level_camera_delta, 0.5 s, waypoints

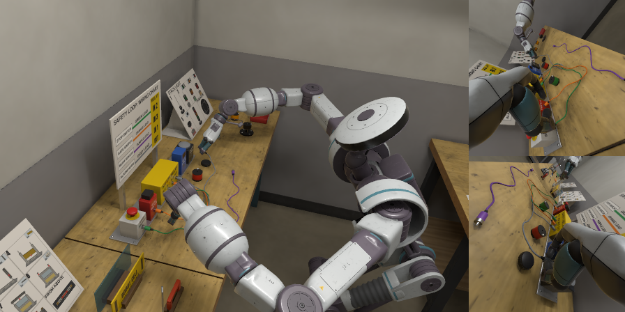R -78 963 1563, -41 91 6, -33 -9 -94, 1, tips 25 43 133, 27 73 135, 9 56 78. L -138 888 1003, -39 91 18, -24 9 -97, 15, tips 24 -33 133, 26 -83 135, 9 -54 92. Base. Camera 1838, 4 53 85, 100 -8 0

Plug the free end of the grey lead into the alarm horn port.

R474530503500494500499t500504498i501496498m500500500 L500500500500500500501t500500500i500500500m500500500 B500500500
